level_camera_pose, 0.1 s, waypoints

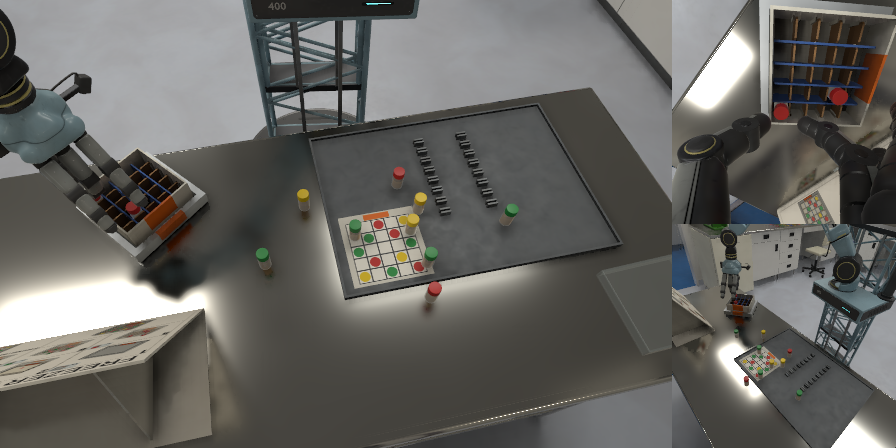R -425 605 443, 3 100 -3, 80 -4 -60, 29, tips 0 -27 176, 30 116 164, 0 26 178, -30 116 164. Camera 1583, 0 86 51, 100 0 0
R394651361503600497580496440029t500500500i500500500m500500500r500500500

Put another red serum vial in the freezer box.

R418646354503600497580496440032t500499500i500507494m500501500r500509492
